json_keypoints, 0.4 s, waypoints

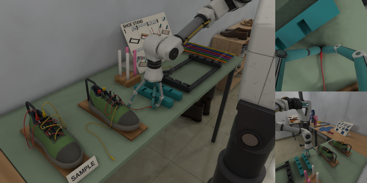R 430 -205 814, 0 1 -100, -38 93 0, 74, tips 0 -8 200, 7 4 200, -98 57 192. Camera -10 487 1419, 51 -67 -54, -80 -61 1
{"arm": {"points": [430.1, -206.1, 933.8, 448.1, -248.8, 813.6, 412.5, -162.1, 814.0], "thumb": [0.0, -8.3, 199.9], "index": [7.3, 4.1, 200.3], "middle": [-97.9, 56.9, 192.5]}}

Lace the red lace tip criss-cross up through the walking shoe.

{"arm": {"points": [429.5, -207.4, 933.9, 449.1, -250.1, 813.3, 411.6, -160.9, 814.4], "thumb": [0.0, -8.9, 199.8], "index": [10.4, 5.7, 200.3], "middle": [-98.3, 56.9, 192.3]}}
